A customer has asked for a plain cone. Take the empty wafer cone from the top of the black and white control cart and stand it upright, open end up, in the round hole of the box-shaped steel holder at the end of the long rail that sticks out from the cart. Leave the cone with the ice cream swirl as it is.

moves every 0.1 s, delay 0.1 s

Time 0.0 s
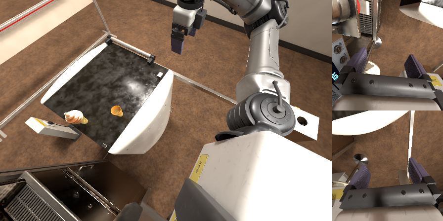C568 R514571343500600501553499585094e587563359 L425568192498600499552502585094e440517112 E441569

hold
E507497
E524489
E550476
E580461
E609447
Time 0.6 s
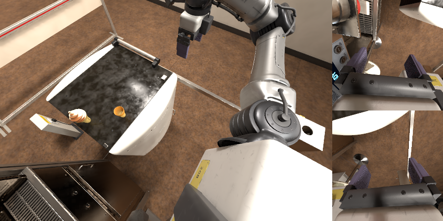C566 R522572341500600501559499580094e596563351 L422569197498600499558502581094e430518116 E446567

E634436
E654426
E668420
E674416
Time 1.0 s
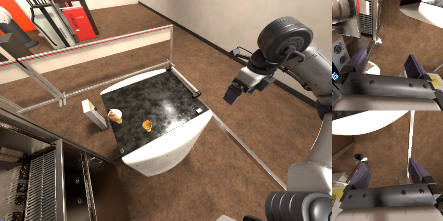C552 R570576312500600501591499542094e640567286 L413573236498600500590502543094e381522160 E475553

E674417
E666420
E652427
E632437
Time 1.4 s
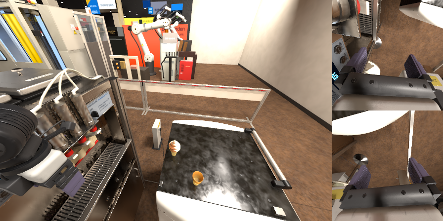C532 R605583241501600500596499471094e640574175 L437579288498600501596502472094e363529253 E516533

E605450
E575464
E544479
hold
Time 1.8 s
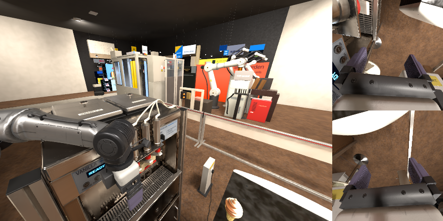C519 R599588188501600500570499429094e598579114 L472585309499600502571502430094e391534313 E545519

hold
hold
hold
hold
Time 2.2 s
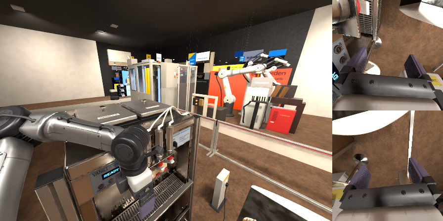C517 R595589181501600500565499424094e589580107 L478585311500600502566502425094e397535321 E549517

hold
E497502
E481512
E453530
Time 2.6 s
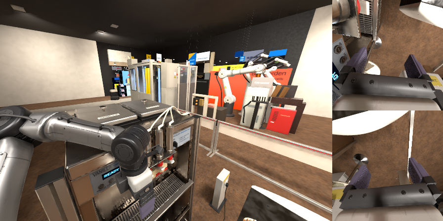C517 R596589181501600500565499424094e589580107 L478585311500600502566502425094e397535321 E549517

E418552
E386572
E363587
E352594
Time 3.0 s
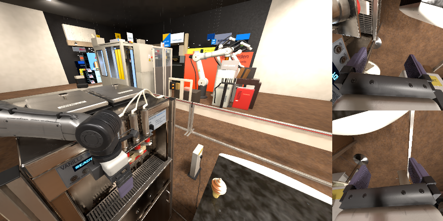C527 R604585209501600500583499444094e618576136 L457582303499600502584502445094e376531291 E533527

E355593
E371582
E399565
E435541
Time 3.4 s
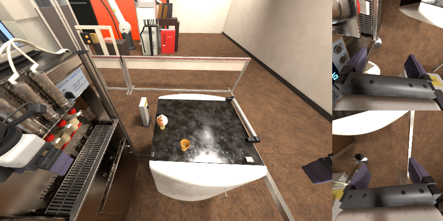C549 R597577275501600501600499501094e649568223 L422574270498600501600502502094e362523214 E499549

hold
hold
hold
hold
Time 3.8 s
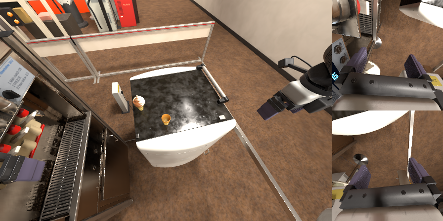C557 R585574298500600501597499523094e647566258 L415571254498600501597502524094e369521186 E486557

hold
hold
R495501502
R489503504
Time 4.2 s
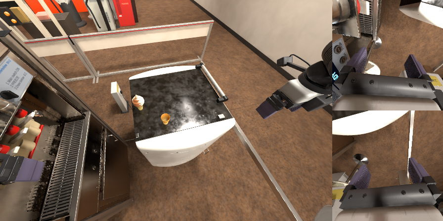C557 R584574298500600501597499523094e647566259 L415571253498600500597502524094e369520186 E486557

R484505507
R482507508
R479508509
R476509510500500500497
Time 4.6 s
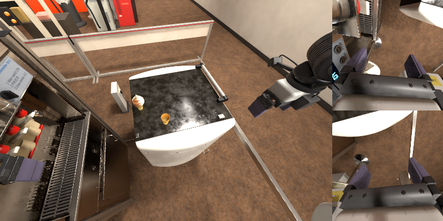C557 R579576301501600501597499523094e644566264 L415571253498600500597502524094e369520186 E486557

R473510511
R472512511500500500496
R470514512e482499523
R468516513e482496522
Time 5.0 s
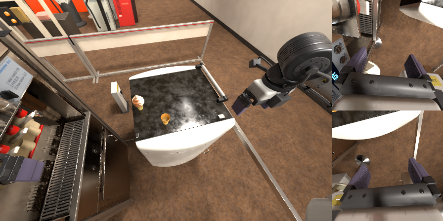C557 R568580305501600500597499523090e638568274 L415571253498600500597502524094e369520186 E486557

R467517514
R467518514
R465520514
R465521515500500501496
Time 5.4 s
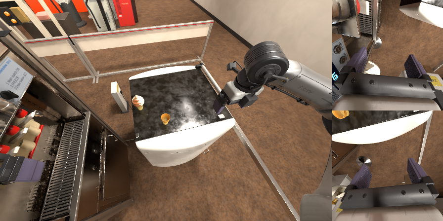C557 R555588311501600500597499523090e629568285 L415571253498600500597502524094e369520186 E486557

R465523515
R466523514
R466525513501500500500
R466526514
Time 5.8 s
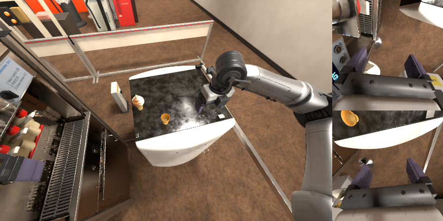C557 R540597317500600500597500523086e617572294 L415571253498600500597502524094e369520186 E486557

R467526515
R468525515500500500497
R470526514
R470528512e474509511
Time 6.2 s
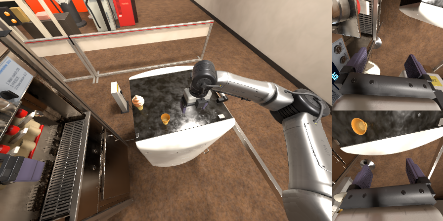C557 R527608323501600500597499523083e605578301 L415571253498600500597502524094e369520186 E486557

R472529512e475511509
R474529512
R476529512
R477529510501500501497
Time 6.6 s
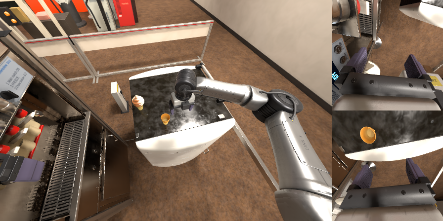C557 R515620328501600500597499523083e594583306 L415571253498600500597502524094e369520186 E486557

R479528509501500501497
R481526509500500500500
R483524509
R485523507
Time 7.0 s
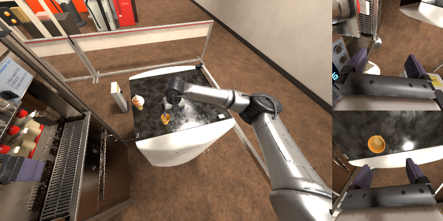C557 R506631333501600501597499523083e585588307 L415571253498600500597502524094e369520186 E486557

R487521505
R489517504
R490513504
R493510503
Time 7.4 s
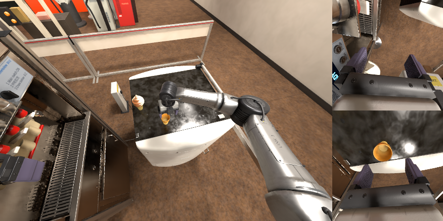C557 R500640335501600500597499523080e579592308 L415571253498600500597502524094e369520186 E486557

R496506501
hold
hold
hold
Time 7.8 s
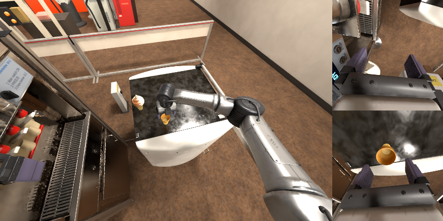C557 R498643336501600500597499523080e576594308 L415571253498600500597502524094e369521186 E486557

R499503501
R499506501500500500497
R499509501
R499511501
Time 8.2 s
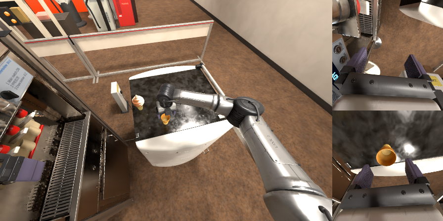C557 R498644336501600500597499523080e576594308 L415571253498600501597502524094e369521186 E486557

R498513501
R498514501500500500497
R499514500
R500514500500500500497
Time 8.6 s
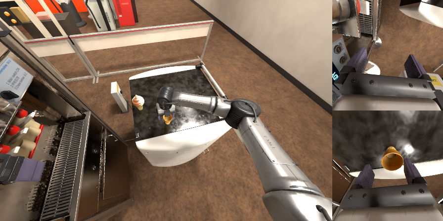C557 R497649337501600500597499523074e575597307 L415571253498600500597502524094e369521186 E486557

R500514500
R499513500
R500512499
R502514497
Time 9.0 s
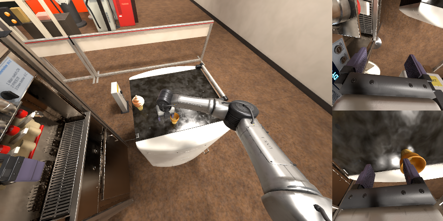C557 R497653337501600501597499523071e574599307 L415571253498600501597502524094e369521185 E486557

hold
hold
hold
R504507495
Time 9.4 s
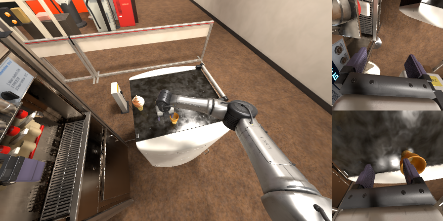C557 R496653338502600503597498523070e573599307 L415572253498600501597502524094e369521185 E486557

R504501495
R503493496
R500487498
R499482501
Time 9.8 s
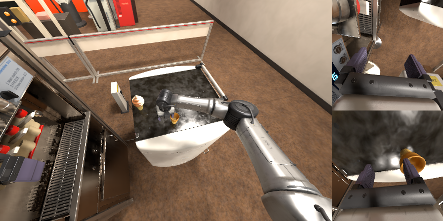C557 R497652337502600501597498523071e574598307 L415571253498600500597502524094e369521186 E486557

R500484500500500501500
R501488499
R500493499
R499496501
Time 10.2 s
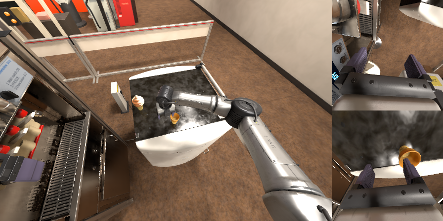C557 R497646336500600501597499523071e575595308 L415571253498600501597502524094e369521186 E486557

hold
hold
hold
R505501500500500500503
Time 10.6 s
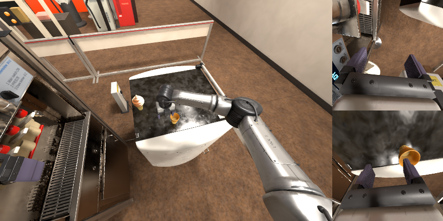C557 R497645337500600501597499523071e575595308 L415571253498600501597502524094e369521186 E486557

R511502501500500500508
R517502502
R519503503500500500511
R519504502
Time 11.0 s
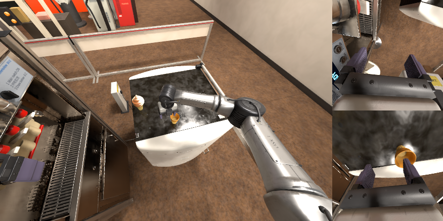C557 R501646337500600501597499523071e578595307 L415571253498600500597502524094e369521186 E486557

R519505502
R517507502
R515508502
R511509501
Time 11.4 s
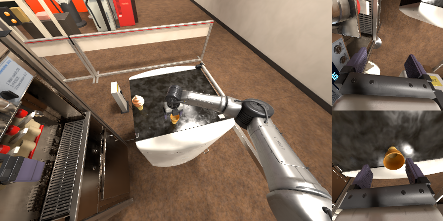C557 R508648338500600501597500523082e585595306 L415571253498600501597502524094e369521186 E486557

R508508500
R504505500
hold
hold
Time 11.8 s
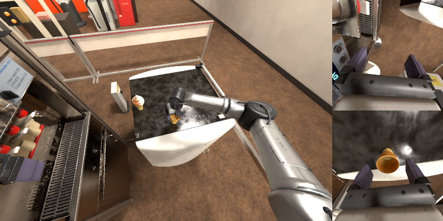C557 R512651338500600501597499523082e588596305 L415571253498600501597502524094e369521186 E486557

hold
R500503500500500500497
R499507500500500500496
R499510500
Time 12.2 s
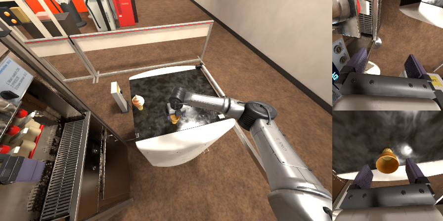C557 R512651338500600501597499523082e588596305 L415571253498600501597502524094e369521186 E486557

R499510500
R500510501500500500497
R500509501
R499506501500500500497
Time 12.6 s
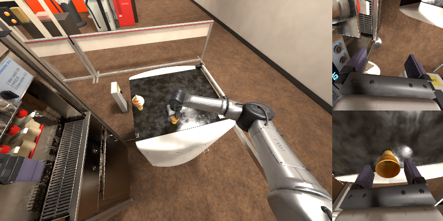C557 R512655338500600501597500523075e587598304 L415571253498600500597502524094e369521186 E486557

R499504501
R499502501500500500497
R500501500
hold
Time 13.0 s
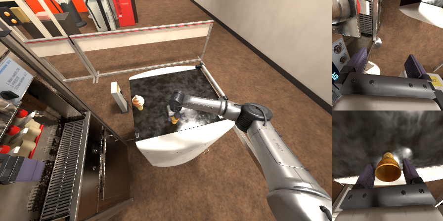C557 R512657339500600501597499523069e586599304 L415571253498600500597502524094e369521186 E486557

hold
R501500499500500500497
R502500499500500500496
hold
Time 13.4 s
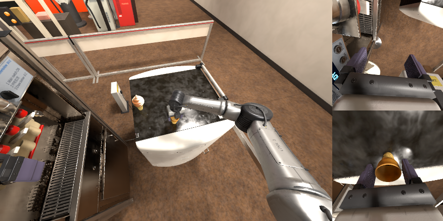C557 R512657339500600501597500523066e586599304 L415571253498600500597502524094e369521186 E486557

R500501500500500500497
hold
R500500500500500500497
hold
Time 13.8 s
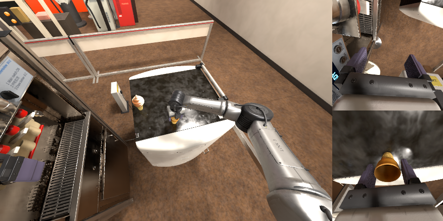C557 R512657339500600501597500523062e587599304 L415571253498600501597502524094e369521186 E486557

R500500500500500500497
R500500500
hold
hold
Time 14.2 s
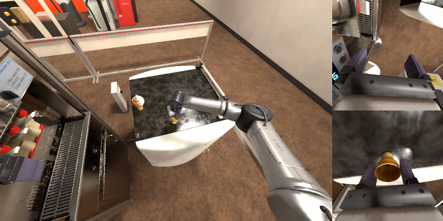C557 R512657339500600501597499523057e587599304 L415571253498600501597502524094e369521186 E486557

R500499500 L500499500
R500495500e500496500 L500495500e500495500
R500489500e500490500 L500489500e500489500
R500483500e500483500 L500483500e500483500
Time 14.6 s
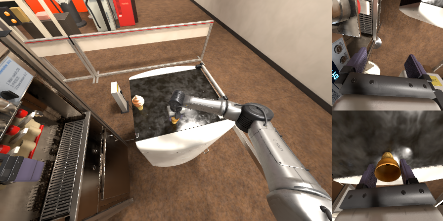C557 R512657338500600501597499523057e587599304 L415571253498600500597502524094e369520186 E486557

R500479500e500479500 L500479500e500480500
R500474500e500476501 L500474500e501477499
R500473500e500476501 L500473500e501477499
R500476500e500478500 L500476500e501478500
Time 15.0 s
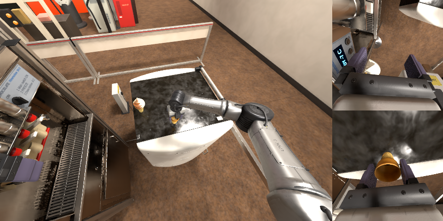C557 R512656338500600501597499523057e587599304 L415570253498600501597502524094e369520185 E486557

R500479500e500479500 L500479500e500478500
R500479500e500478500 L500479500e500478500
R500478501e500478500 L500478500e500478500
R500479501e500479500 L500479500e500479500
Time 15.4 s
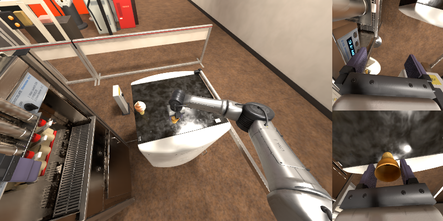C557 R512655338500600501597499523057e587598304 L415569253498600500597502524094e370520185 E486557

R500479500e500479500 L500479500e500479500
R500480499e500479500 L500480500e500479500
R500479500e500479500 L500479500e500479500
R500480500e500480500 L500481500e500480500
